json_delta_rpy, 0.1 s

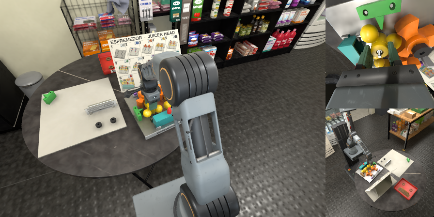R 529 13 99, 0 0 -100, 99 15 0, 40. Base. Head -20 49. Camera 13 140 665, 62 -23 -75, -34 -94 0

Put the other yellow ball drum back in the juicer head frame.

{"arm": {"grip": 0.55}}
